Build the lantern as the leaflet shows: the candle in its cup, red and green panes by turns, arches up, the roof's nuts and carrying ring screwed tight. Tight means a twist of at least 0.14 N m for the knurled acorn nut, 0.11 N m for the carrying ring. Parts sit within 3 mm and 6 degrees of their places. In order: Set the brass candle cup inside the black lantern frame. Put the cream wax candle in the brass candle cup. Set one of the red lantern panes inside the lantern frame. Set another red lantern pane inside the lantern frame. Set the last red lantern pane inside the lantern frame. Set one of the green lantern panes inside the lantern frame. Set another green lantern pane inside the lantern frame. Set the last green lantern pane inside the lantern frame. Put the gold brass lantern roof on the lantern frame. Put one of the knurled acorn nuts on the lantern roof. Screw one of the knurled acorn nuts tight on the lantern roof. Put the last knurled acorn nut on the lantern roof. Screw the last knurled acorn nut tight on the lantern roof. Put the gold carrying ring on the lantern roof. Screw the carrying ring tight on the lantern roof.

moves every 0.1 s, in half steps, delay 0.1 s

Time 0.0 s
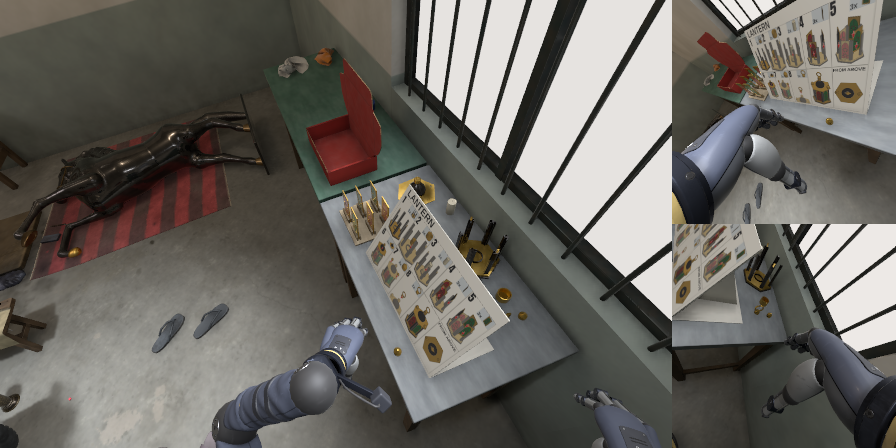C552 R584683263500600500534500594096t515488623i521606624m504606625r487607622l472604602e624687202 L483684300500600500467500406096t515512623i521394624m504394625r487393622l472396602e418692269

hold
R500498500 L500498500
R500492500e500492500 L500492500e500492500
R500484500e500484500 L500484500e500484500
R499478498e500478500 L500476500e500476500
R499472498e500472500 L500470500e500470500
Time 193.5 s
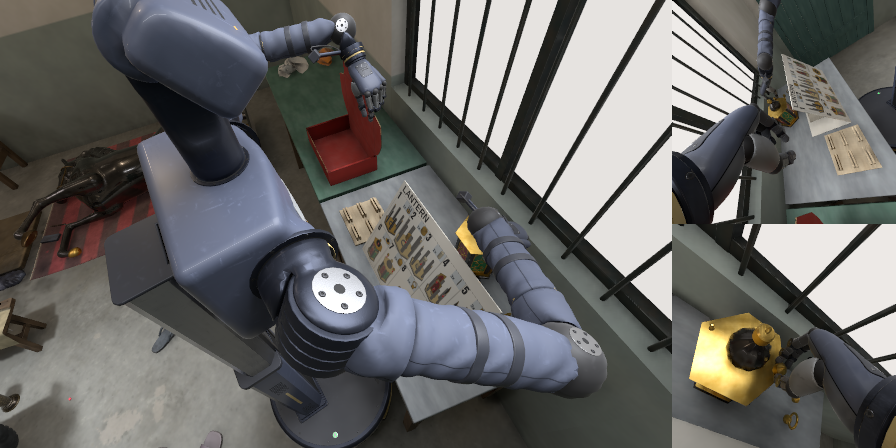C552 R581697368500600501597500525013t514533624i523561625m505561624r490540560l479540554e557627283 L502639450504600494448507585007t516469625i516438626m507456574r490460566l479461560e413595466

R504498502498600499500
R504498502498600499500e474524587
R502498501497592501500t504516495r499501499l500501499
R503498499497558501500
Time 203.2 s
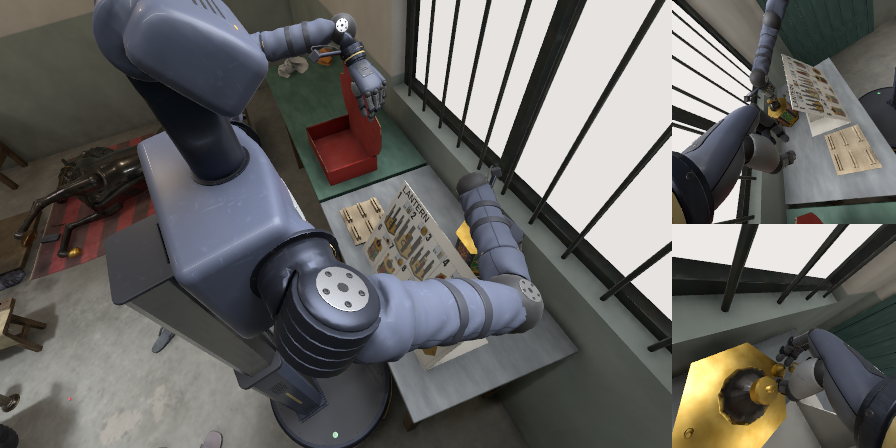C552 R581697368500600500578500438025t514527624i524567626m506566625r490541560l478541554e551635305 L502639450504600494448507585007t516469625i516438626m507456574r490460566l479461560e413595466

Rr500499504
Rr500500502l500500502
Rr500500502
hold
R500500500500488500500l501500501
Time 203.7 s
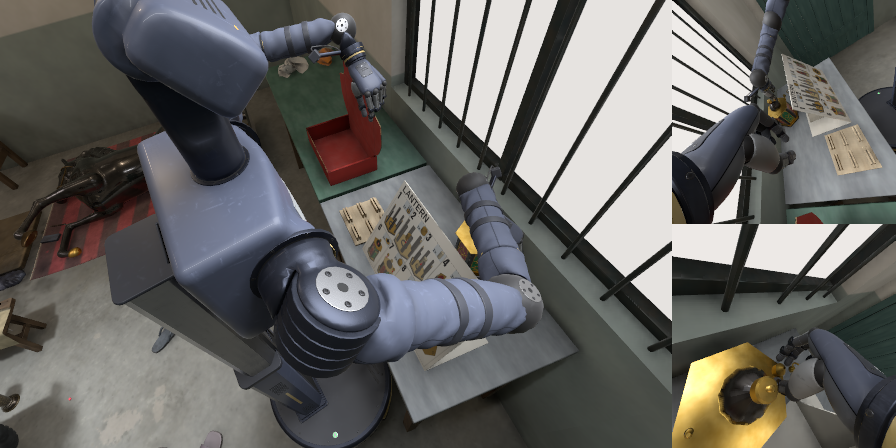C552 R581697368500600500578500438026t514527624i524567626m506567625r490540565l478540558e551635305 L502639450504600494448507585007t516469625i516438626m507456574r490460566l479461560e413595466

R502500501500454500500l501500501
R504500500500422500500e525478432
R504500497500406500500l500499501
R502500496499404502500
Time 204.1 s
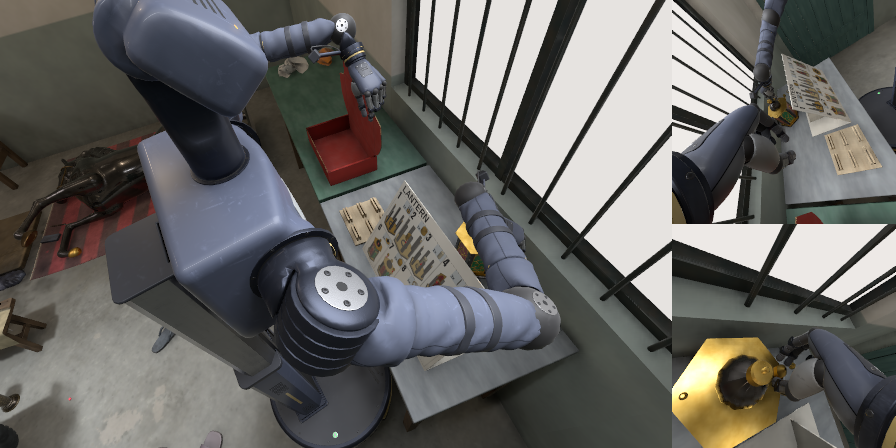C552 R582697368501600500596499473026t514527624i524567626m506567625r490540566l479540559e553633298 L502639451504600494448507585007t516469625i516438626m507456574r490460566l479461559e413595466

R499498497501404503500e520464421
R500498500502404501500t501505500i500494499m500496500
R500500500502404501500
R498500499502406501500t500505500i500494500m500496500e511458448
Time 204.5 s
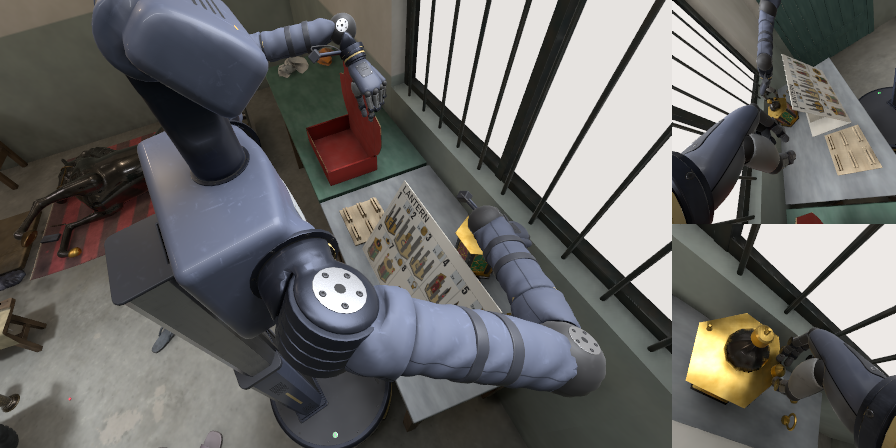C552 R582697368500600499591500542021t515528624i524564625m506565625r490540566l478539560e557626282 L502639450504600494448507585007t516469625i516438626m507456574r490460566l479461560e413595466

R500498500502408501500t500499500i500496500m500496500
R503498499502416501500i500501500m500496500
R503498499502450501500t500502499i499498499m500501500
R500498500502488501500t500509498i499495499m500499499r500500499l501500499
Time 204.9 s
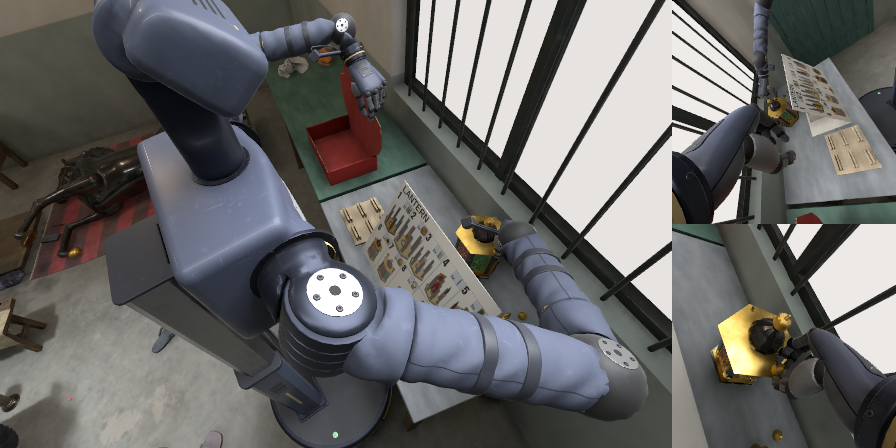C552 R582697368500600499549500587018t515529624i524563626m506561625r490540566l478539560e560617274 L502639450504600494448507585007t516469625i516438626m507456574r490460566l479461560e413595466

R498500499502530501500t501515496i498491498m500496498r500500497l501500497
R500500500500564500500t502518495i498490497m500493497e489536508
R500500500500584500500t503516495i498490497r500500497l501500497
R501498503500594500500i498489496r500500497l501501497
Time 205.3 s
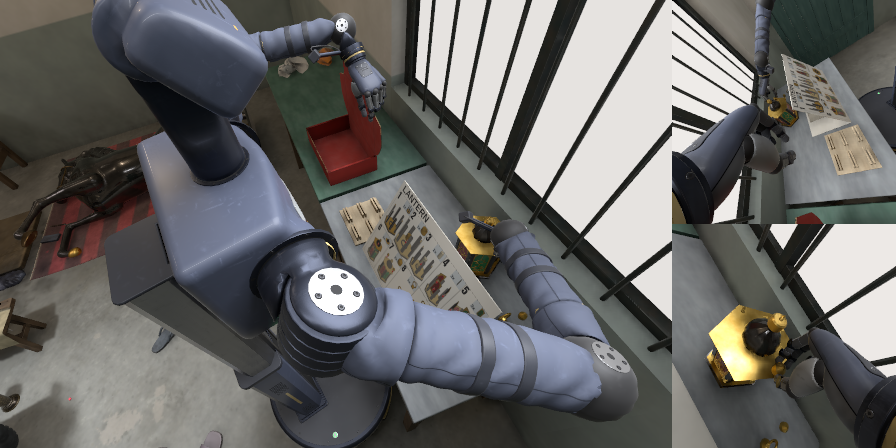C552 R582697368500600499565501576013t513533624i524562626m506561624r490540564l479539557e559619274 L502639450504600494448507585007t516469625i516438626m507456574r490460566l479461560e413595466

R501498503501598498500t505515495r500500497e489540557
R501498503499596497500t506516495r500500497l500500498
R504498502498596499500t508516495r500500497l500500498
R504498502500598500500e482530585
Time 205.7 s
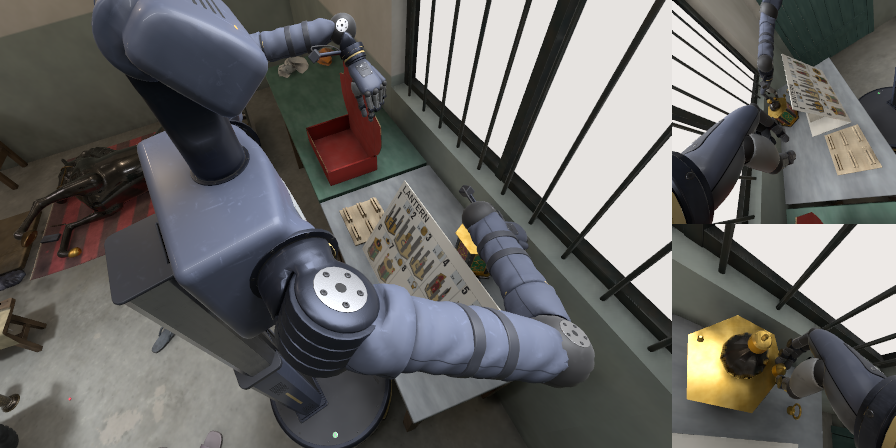C552 R582697368500600500600500509012t510533623i524560625m506560624r490540560l479539554e557628285 L502639450504600494448507585007t516469625i516438626m507456574r490460566l479461560e413595466

R504498502498598499500t511517495r500501498l500501498
R504498500498596499500
R503498499498570499500t514517495i498494498m499493497l500501499
R501498498498532499500t516517495r499501499l500501499
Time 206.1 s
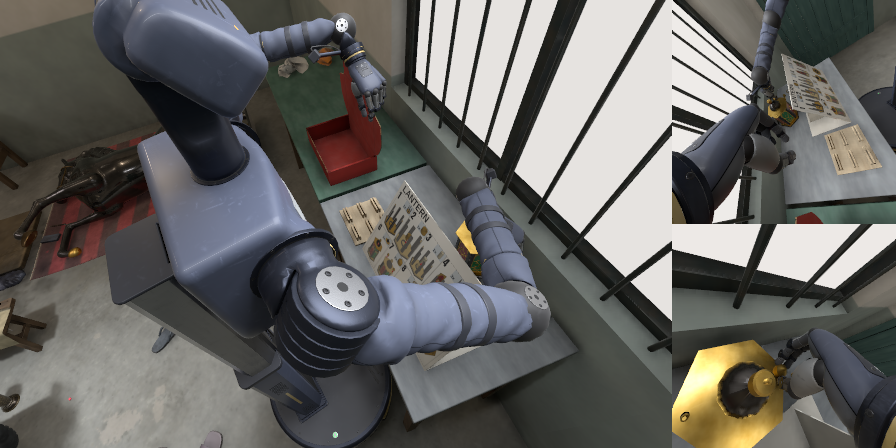C552 R582697368500600501586500450012t507533623i524558625m506561624r490540558l479540552e552634302 L502639451504600494448507585007t516469625i516438626m507456574r490460566l479461560e413595466

hold
Rt516517495i498491497m500496499r500501499
hold
hold
Rt510511497i499494498m500499499r500501500
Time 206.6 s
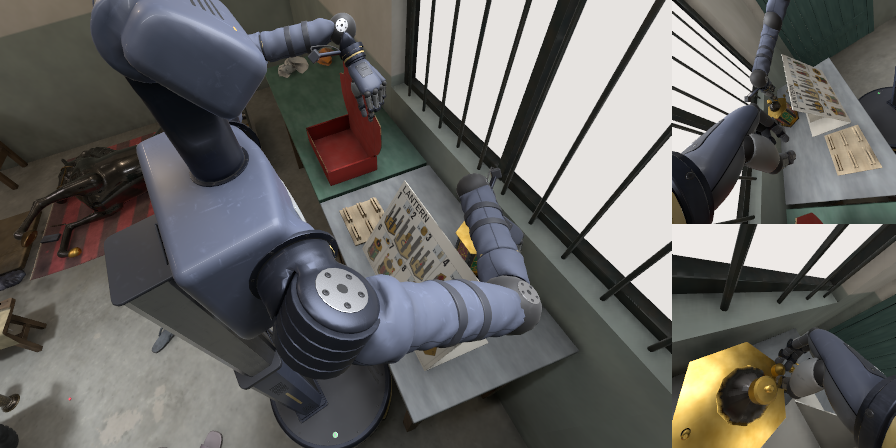C552 R581697367500600500579500438011t510533624i524560625m505558624r490541556l478541551e550636305 L502639450504600494449507585007t516469625i516438626m507456574r490460566l479461560e413595466

Rt502502500i500498500r499500500
Rt500499500i500501500m500501500
Rt500498500i500502500m500502500r500499500
R503498504t501497500i500504500m500504500
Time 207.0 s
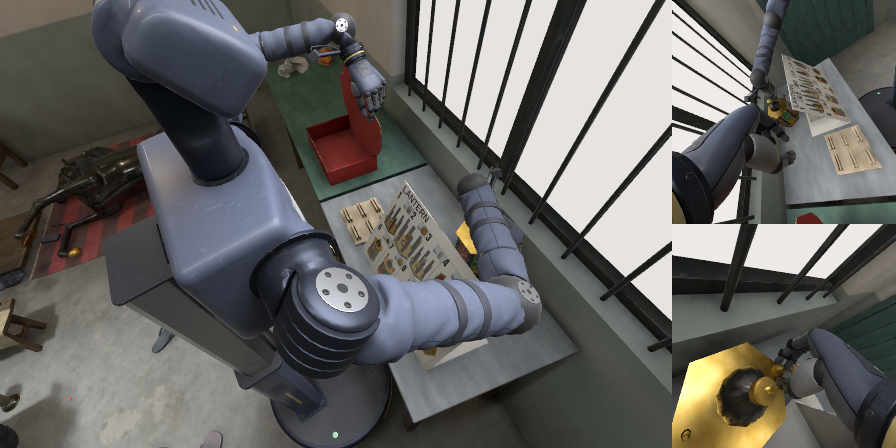C552 R582697367500600500579499438014t508531624i524561625m505559624r490541556l478541551e550635305 L502639450504600494448507585007t516469625i516438626m507456574r490460566l479461559e413595466

Rt502496500i500506500m500505500r500500501l500500501
Rt505496500m500507501r500499504l500499501
Rt506497500m501504501l500498505
Rt504499500m501502501r500499506l500499504
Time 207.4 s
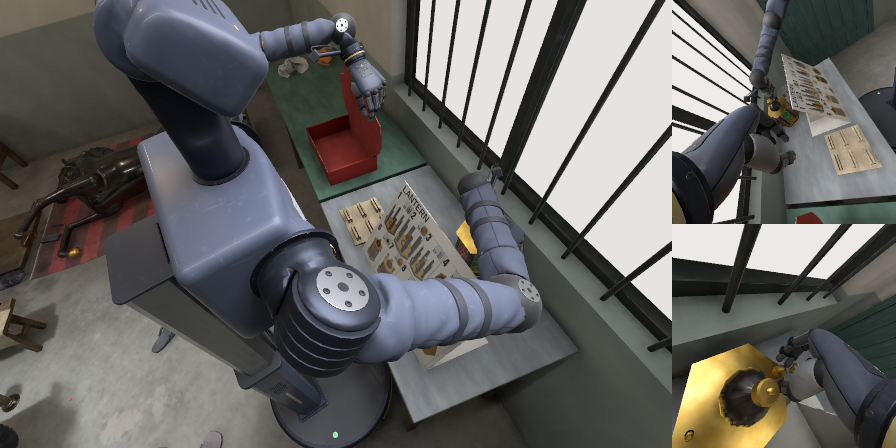C552 R582697368500600500579500438023t510527624i524566625m505564624r490541558l478541552e550635305 L502639450504600494448507585007t516469625i516438626m507456574r490460566l479461560e413595466

Rm501501501
Rr500501503l500501503
Rt501500500r500500502
Rr500500502
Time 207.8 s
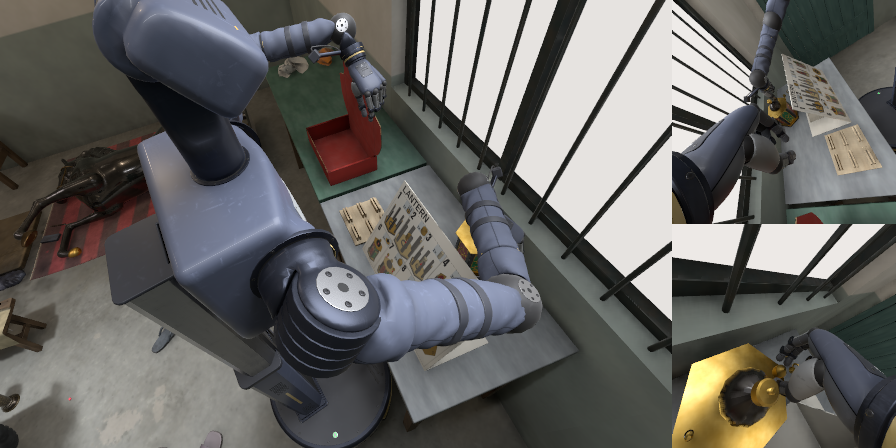C552 R582697368500600500579500438026t514526624i524567625m507567625r490540564l478540557e550635305 L502639450504600494448507585007t516469625i516438626m507456574r490460566l479461560e413595466

Rr500500502l501500501
Rl501499502
R500500500500488500500
R500500500500454500500e517486459
R501500498500422500500
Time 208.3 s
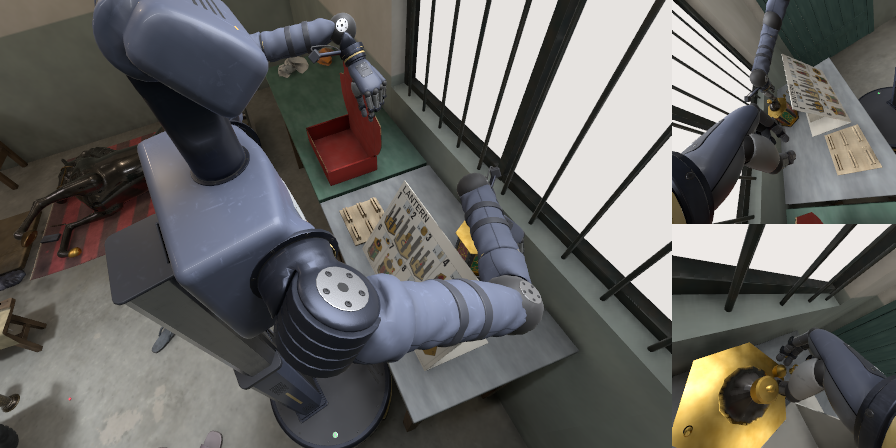C552 R582697368500600500581500441026t515526624i524567625m507567625r490540566l479540559e551635305 L502639450504600494448507585007t516469625i516438626m507456574r490460566l479461560e413595466

R499498497500406500500
R497500496502404501500e523468418
R498500499502404501500
R500500500500404500500t500504500i500495500m500495500
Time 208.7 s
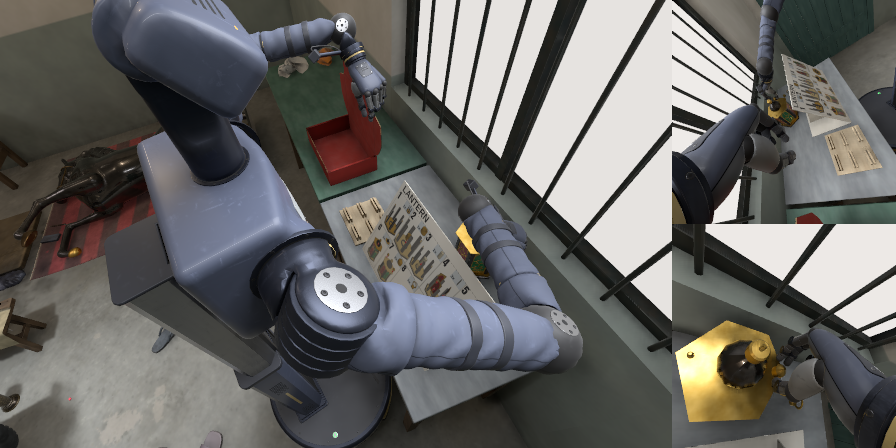C552 R582697368500600500600500500026t515526624i524567625m507567625r490540566l479539560e556630289 L502639450504600494448507585007t516469625i516438626m507456574r490460566l479461560e413595466

R500500500500404500500e513462435
R501500498502406501500i500495500m500495500
R499500497501408503500t500503501i500495500m500495500
R499498497501416503500t500498500i500495500m500495500e516446485
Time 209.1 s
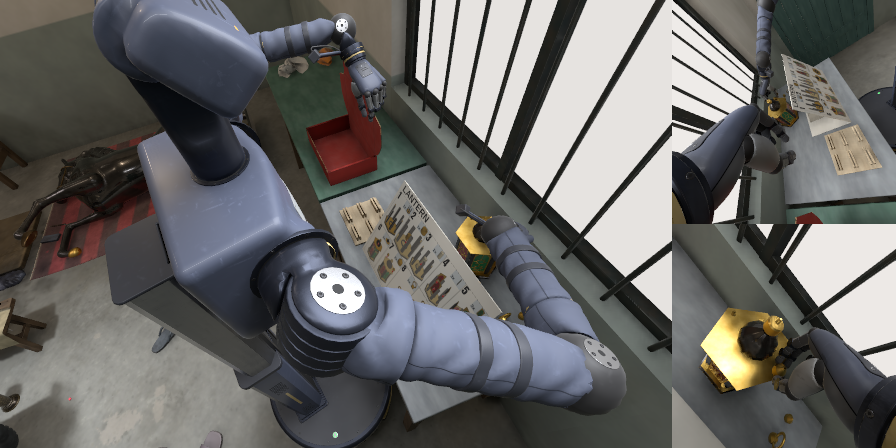C552 R582697368500600499571500570018t515529624i524562626m507562625r490540566l479539560e559622276 L502639450504600494448507585007t516469625i516438626m507456574r490460566l479461560e413595466

R500498500502448501500t500502499i499497499m500498499
R500498500502488501500t501509497i498494497m499496497r500500497l500500498
R496500498500534500500t502515495i498492496m499494496
R498498499500568500500t502514496r500500497l501500497
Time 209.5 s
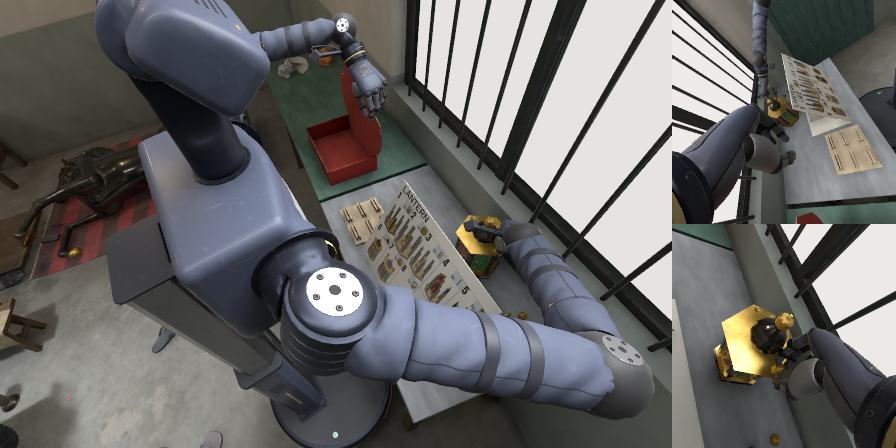C552 R582697368500600499547500588015t515530624i524561626m506560625r490540566l479539559e561615274 L502639451504600494448507585007t516469625i516438626m507456574r490460566l479461560e413595466

R500498500502588501500t503513496i498491497m500492497r500500497e487546523
R500498500501594498500r500500497l501501498
R499498502501596498500i498490497r500500497l500500498
R498498504500598500500t507512497r500500497l500500498e487538571
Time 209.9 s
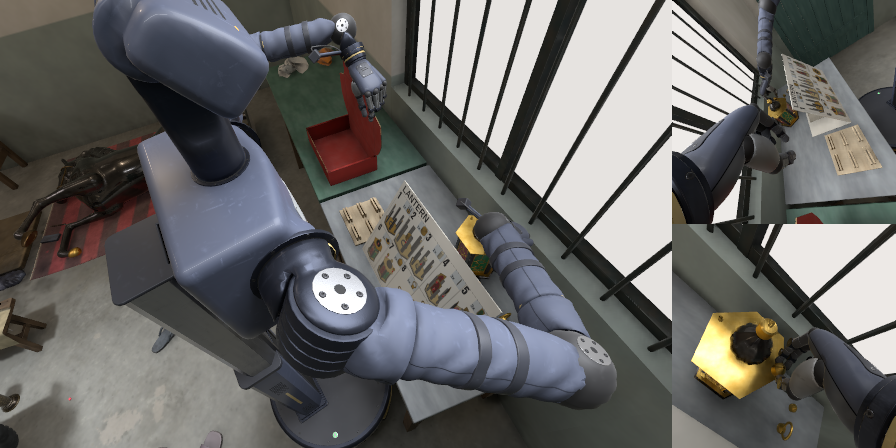C552 R582697368500600500587500549012t511533623i524561625m506559624r490540562l479540556e558624278 L502639450504600494448507585007t516469625i516438626m507456574r490460566l479461560e413595466

R499498502498598499500t511513497i498492498l500500498
R498498504498598499500t512513497m500496498r500501497l500501498
R499498506498598499500e477528591
R498498508500596500500t513512497i498491497m500499500l500501498
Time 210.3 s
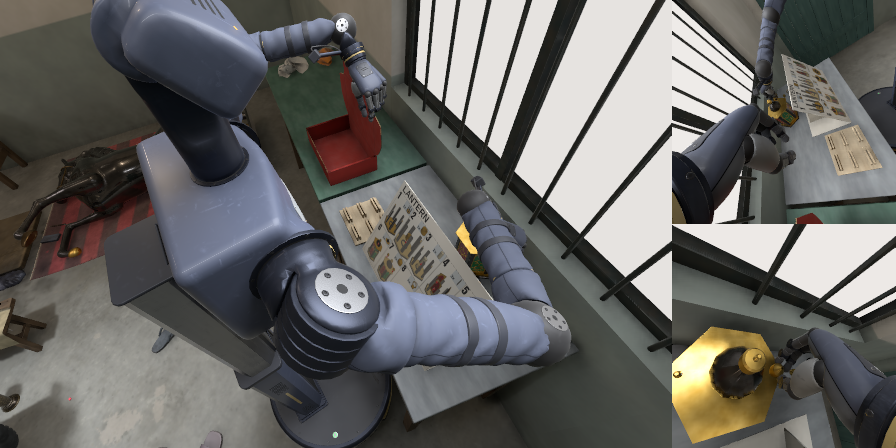C552 R582698366500600500596500472007t509535622i524560625m506554622r490541558l479541553e554632292 L502639450504600495449507586007t516469625i516438626m507456574r490460566l479461560e413595466

R499496511500566500500t513510497m500499500r499501499
R499498511498528499500
Rt506510497i498490497m500497499r500501499l500501499
hold
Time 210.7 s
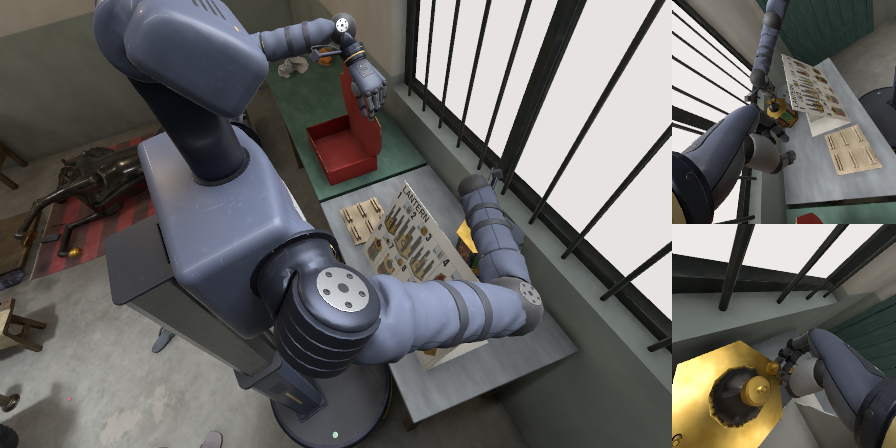C552 R582698367500600499579500438003t512539622i524560625m506553622r490541557l478541551e551636304 L502639450504600494449507585007t516469625i516438626m507456574r490460566l479461560e413595466

hold
Rt505510497i498488497m499498500r499501500
hold
R499496506502500501500t505505498i499491497m500501500r500500501l501499501
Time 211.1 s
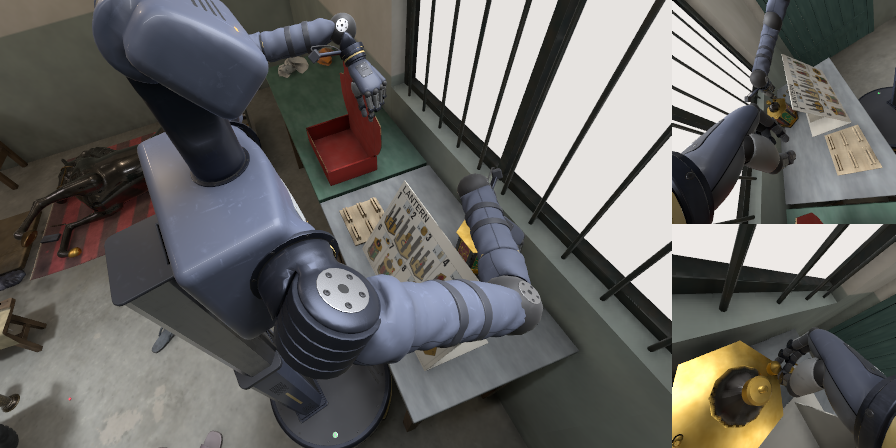C552 R582698367500600499579499438001t511540622i524560626m506552622r490542556l478542551e550636305 L502639450504600494448507585007t516469625i516438626m507456574r490460566l479461559e413595466

Rt505496501i499499498m501508502r500499502l501498505
Rt504488502i500506499m501514502r500498505
Rt504487502i500507499m500513502r500499505l501498507
R497498505t504488502i500507500m500508501l500499504
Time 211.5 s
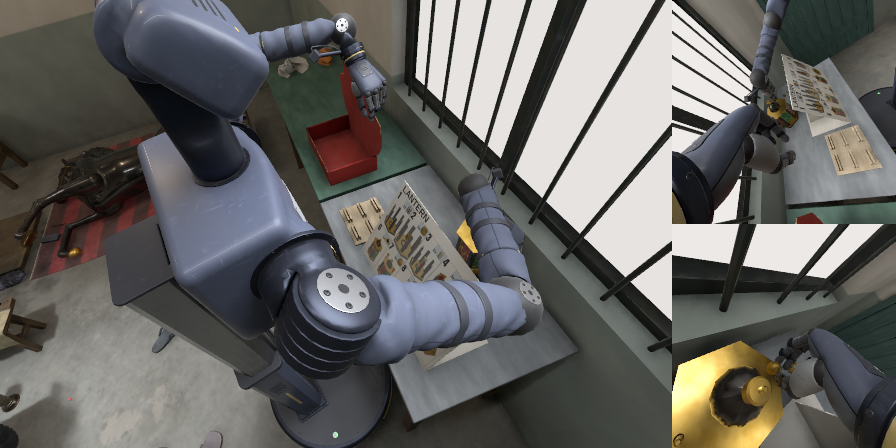C552 R582697367500600500579500438015t513532623i524564625m506562624r490541560l479540555e551635305 L502639450504600494448507585007t516469625i516438626m507456574r490460566l479461559e413595466

Rt501495501i500503500r500500502l500499503
Rt500499500r500500502
Rt500501500i500499500r500500502
Rr500500502
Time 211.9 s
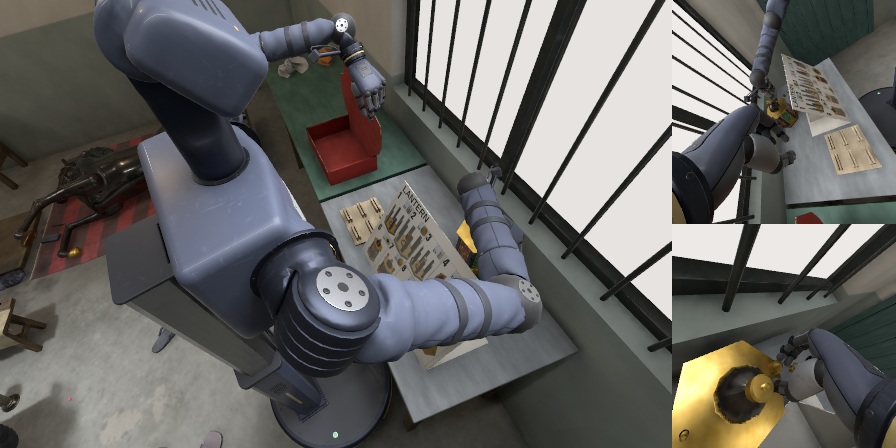C552 R582697368500600500579500438027t515525624i524568625m506567625r490541563l479539559e550635305 L502639450504600494448507585007t516469625i516438626m507456574r490460566l479461560e413595466

Rt500501500r500500502
hold
hold
R500482500
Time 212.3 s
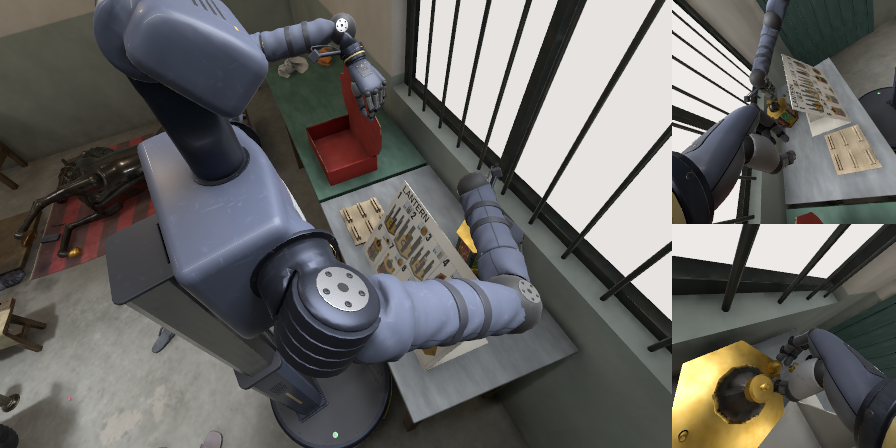C552 R582697368500600500579500438026t515526624i524567625m506567625r490541566l479539559e550635305 L502639450504600494448507585007t516469625i516438626m507456574r490460566l479461560e413595466

R500464500t500497500i500504500m500504500
R503462499500498500500
R504470497500494500500
R518480491500482500500
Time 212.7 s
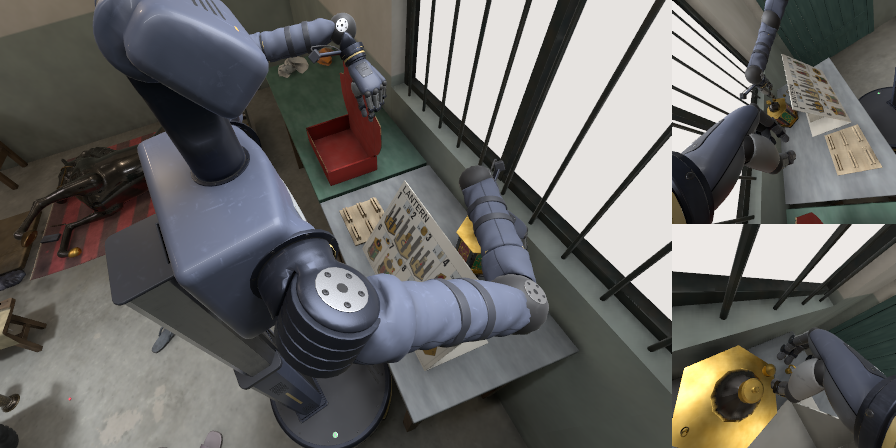C552 R582691368500600500579500439032t515524624i524571625m506571625r490541566l479539559e552634304 L502639450504600494448507585007t516469625i516438626m507456574r490460566l479461560e413595466

R534488483500468500500e522474457
R549494475500452500500
R557496469500440500500
R556496466500434500500
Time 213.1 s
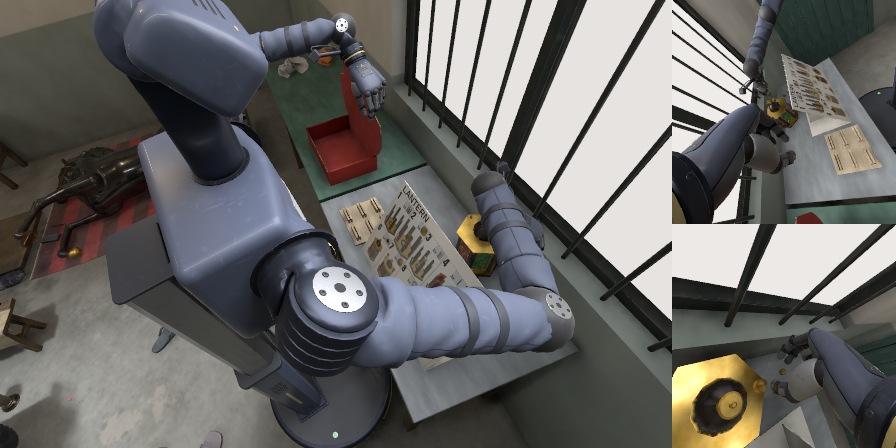C552 R590689364500600500593500463033t515523624i524571625m506571625r490541566l479539559e556629296 L502639451504600494448507585007t516469625i516438626m507456574r490460566l479461559e413595466

R549496466500432500500
R539498463500430500500e507468410
R531500457503430499500e500468410
R519504451503432499500e494468409
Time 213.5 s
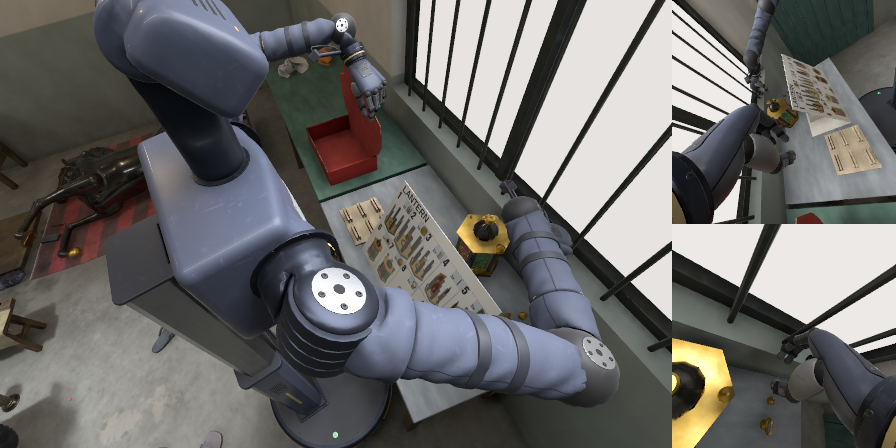C552 R600688356500600499599500513033t515523624i524571625m506571625r490541566l479539559e558623278 L502639450504600494448507585007t516469625i516438626m507456574r490460566l479461559e413595466

R505510447502432501500
R493518448502432501500
R485526451502432501500
R482536454499430502500
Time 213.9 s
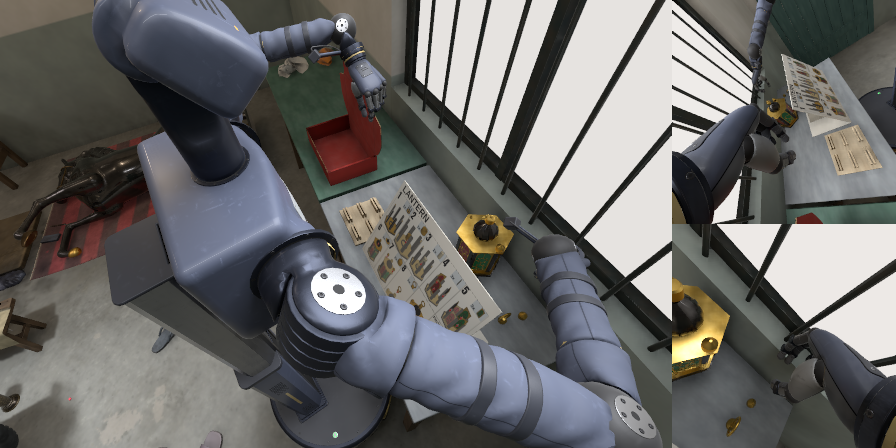C552 R600691346500600500581500559033t515523624i524571625m506571625r490541566l479539559e556617260 L502639450504600494448507585007t516469625i516438626m507456574r490460566l479461560e413595466

R483542457500432500500e499468475
R488544468502444501500
R493544477502456501500
R495544482500462500500
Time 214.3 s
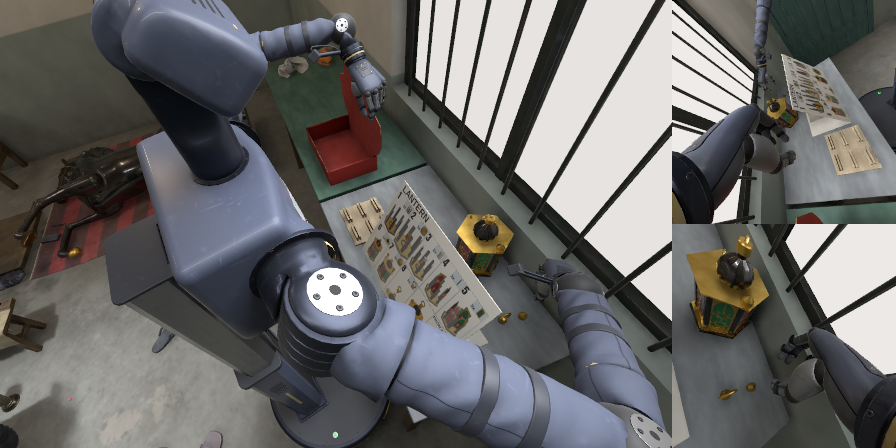C552 R597700338500600500547500588033t515523624i524571625m506571625r490541566l479539559e555612254 L502639450504600494448507585007t516469625i516438626m507456574r490460566l479461560e413595466

R497556483500462500500
R500578487500464500500
R499584488500472500500
R498566495
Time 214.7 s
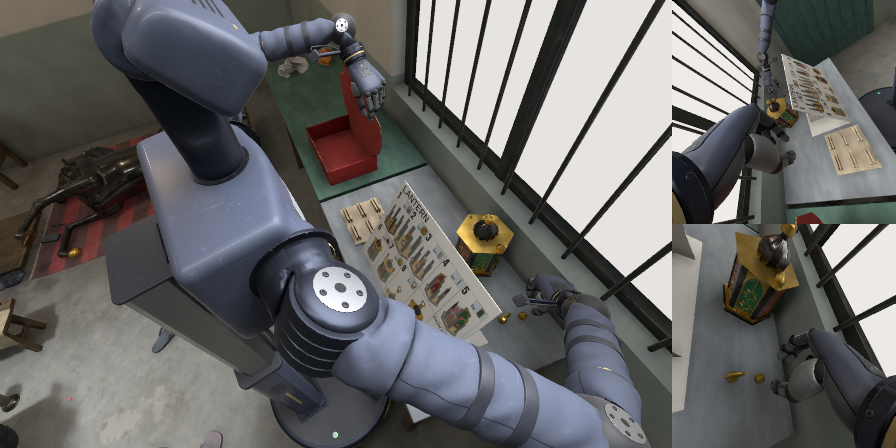C552 R597714335500600500523500597033t515523624i524571625m506571625r490541566l479539559e554619258 L502639450504600494448507585007t516469625i516438626m507456574r490460566l479461559e413595466

R500538500501496498500
R500516500
hold
hold
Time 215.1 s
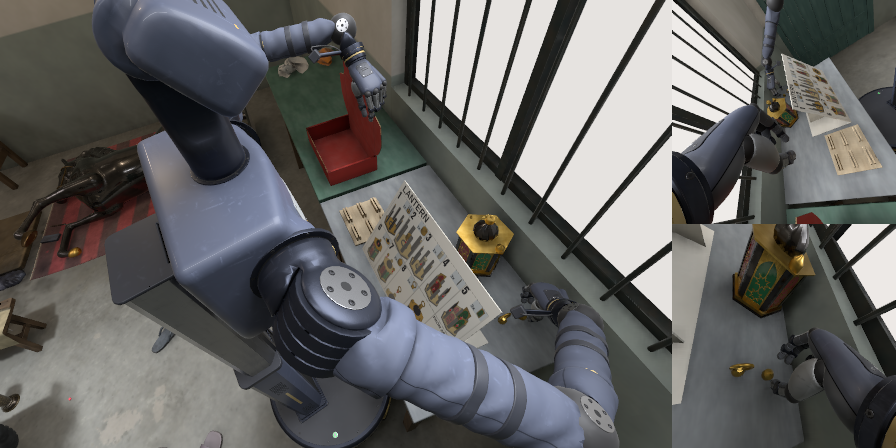C552 R597721334500600500519500598033t515523624i524571625m506571625r490541566l479539559e552627261 L502639450504600494448507585007t516469625i516438626m507456574r490460566l479461559e413595466

hold
hold
R499516502
R499532502
R497538501
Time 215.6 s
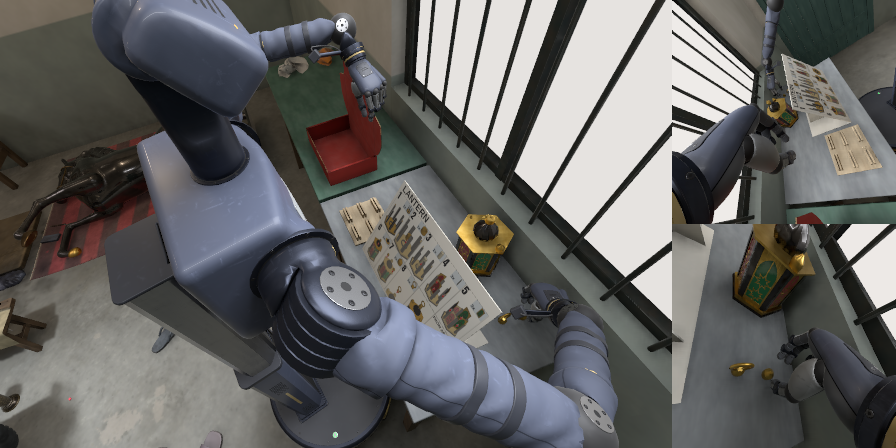C552 R597721334501600500519500598033t515523624i524571625m506571625r490541566l479539559e552628262 L502639450504600494448507585007t516469625i516438626m507456574r490460566l479461560e413595466

R500536500
R500532500500500500500
R499528502t500505500i500497500m500496500
R500516500t500506500i500496500m500495500
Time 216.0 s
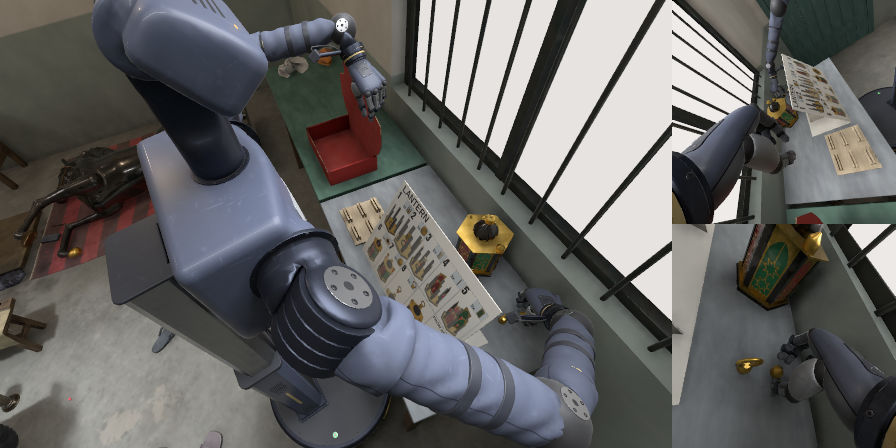C552 R597729335500600500519500598033t515523624i524571625m506571625r490541566l479539559e550634266 L502639450504600494448507585007t516469625i516438626m507456574r490460566l479461559e413595466

R498508499i500496500m500495500
Rt500504500i500496500m500495500
Rt500504500i500496500m500495500
Rt500504500i500496500m500495500
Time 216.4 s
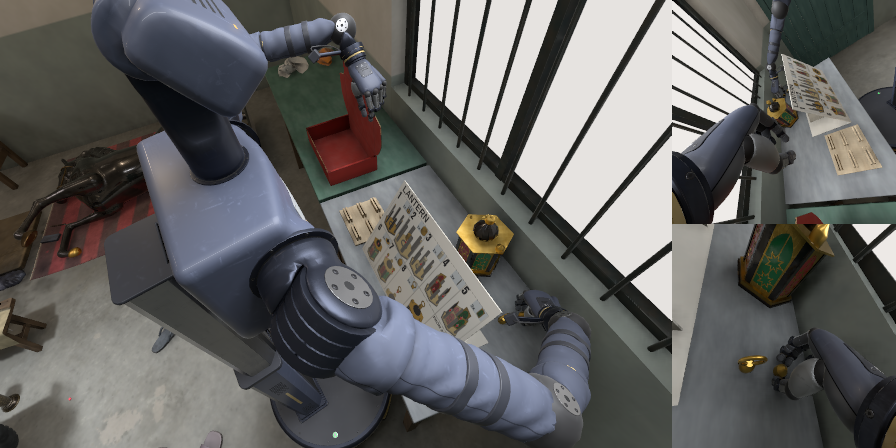C552 R597732335500600500519500598022t515528624i524566625m506565625r490541566l479539559e549636267 L502639450504600494448507585007t516469625i516438626m507456574r490460566l479461559e413595466

Rt500505500i500496500m500495500
R500498500t500500499i500496500m500500499
R500480500t500500499i500496500m500501499
R500458500i500495500e516464476
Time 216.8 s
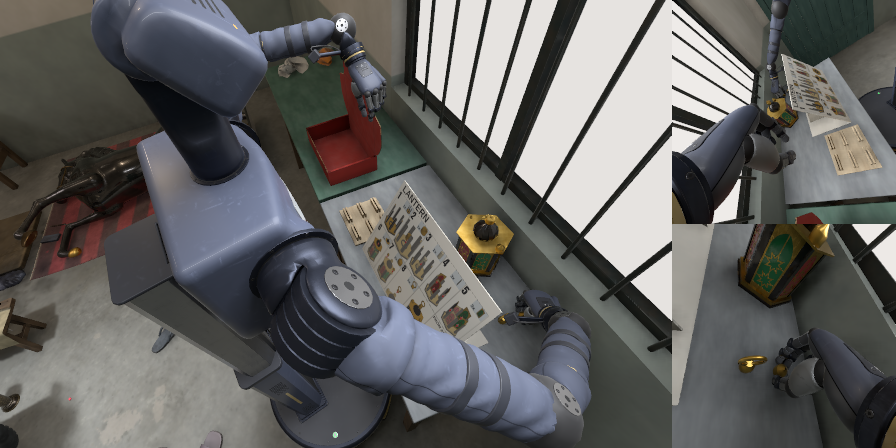C552 R596732335500600500519500598017t515530625i524561625m506562626r490541566l479539559e549636267 L502639450504600494448507585007t516469625i516438626m507456574r490460566l479461560e413595466

R500430500t500501500i499500500e522444466
R498410499500498500500t500507498i499499499m500497499e521434461
R498396499t501511498i499497499m500495499r500500497l501500497e517428459
R498390499t501510497i500496498
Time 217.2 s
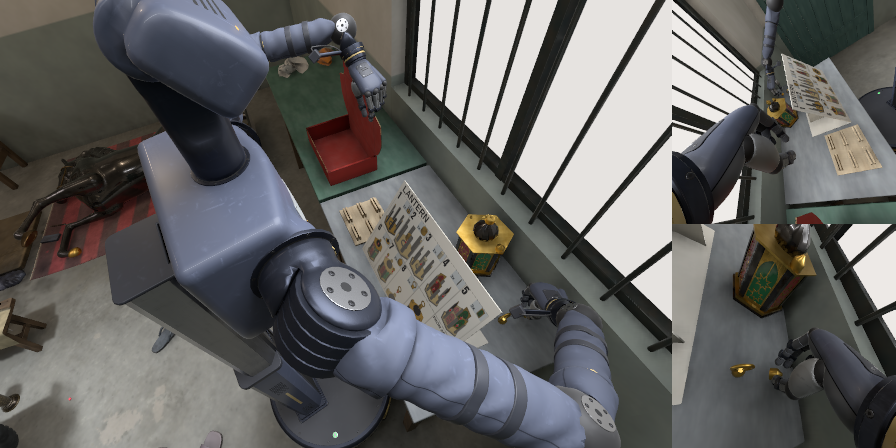C552 R597718335501600500519500598015t515531624i523559625m506562625r490541566l479539559e553625260 L502639450504600494448507585007t516469625i516438626m507456574r490460566l479461560e413595466

R500390500t500498501i501499500m500499501r500500501l500500501
R500392500497500501500t499498502i501498501m500497501
R498394499497498501500i500499501
R500394500t499502501i500497500m500496500r500500501
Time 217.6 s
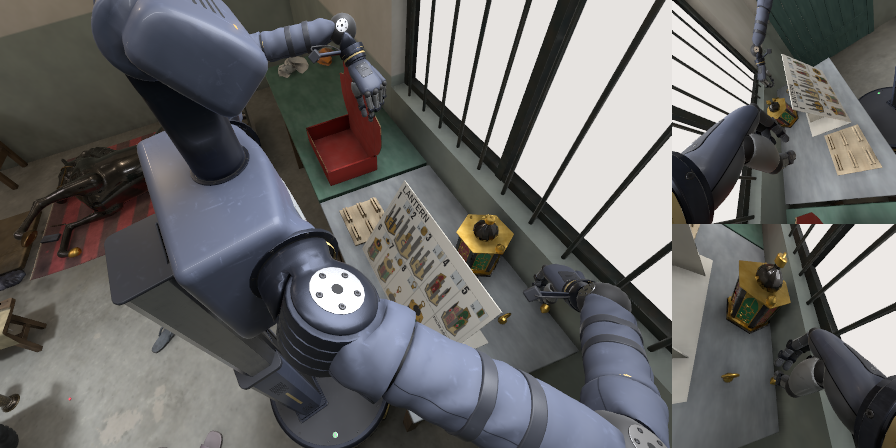C552 R596695334501600499519501598007t516536623i524557625m506558625r490540565l479539559e554611252 L502639450504600494448507585007t516469625i516438626m507456574r490460566l479461560e413595466

R500392500t500504500i500496500m500495500e498450477
R501392498t500505500m500495500
R500394500497498501500t500505500i500497500
R496396505t500504500
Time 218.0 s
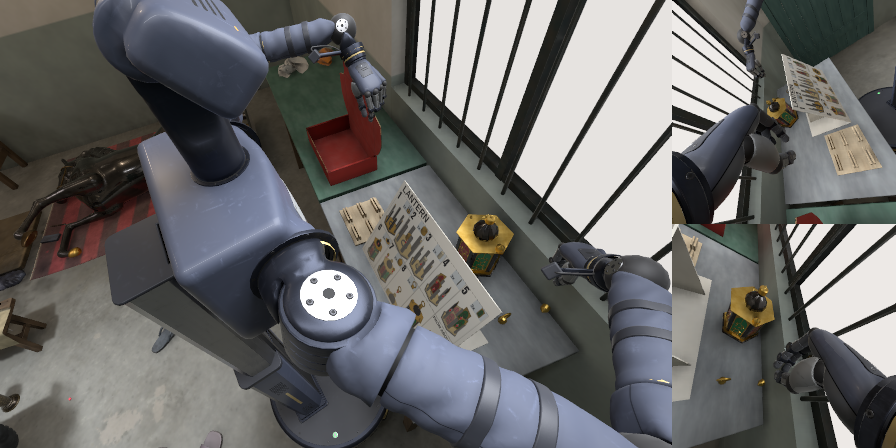C552 R596672334501600499518501598000t515539624i524552625m507552625r490540566l479539560e553601246 L502639450504600494448507585007t516469625i516438626m507456574r490460566l479461560e413595466

R491400520t500505498i499497499m500497499r500500499
R485410537498500499500t501511496i498494498m499494497r500500497l501501498
R477434562498498499500t502515494i498492497m499492496e522472537
R471456581r500500497l501500497
